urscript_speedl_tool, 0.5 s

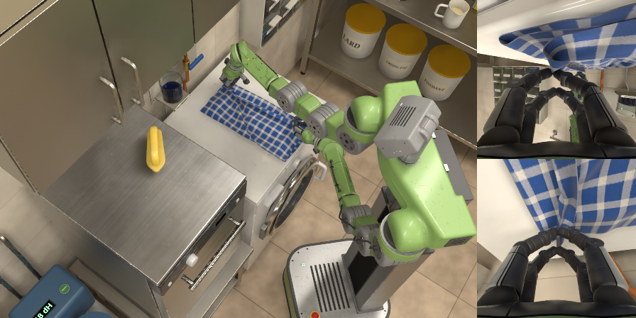R 8 1894 1486, -17 97 17, -71 0 -70, 0, tips 18 -5 148, 18 10 147, -18 5 148, -18 -5 148. L 297 1889 1271, -49 37 79, -85 0 -53, 0, tips 18 1 147, 18 -14 148, -18 -5 148, -18 5 148. Camera 2802, 2 87 50, 100 -3 0

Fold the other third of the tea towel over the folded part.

speedl(in_tool([0.002, -0.034, 0.044, 0.00, -0.03, -0.01]), a=5) # right
rq_move(255) # right
set_thumb([0.000, 0.005, -0.002]) # right
set_index([0.000, -0.006, -0.004]) # right
set_middle([0.000, -0.007, -0.004]) # right
set_ring([0.000, 0.007, -0.005]) # right
speedl(in_tool([0.025, -0.030, 0.027, 0.02, 0.01, 0.02]), a=5) # left
rq_move(255) # left
set_thumb([0.000, 0.006, 0.006]) # left
set_index([0.000, -0.006, 0.006]) # left
set_middle([0.000, -0.006, 0.008]) # left
set_ring([0.000, 0.006, 0.008]) # left
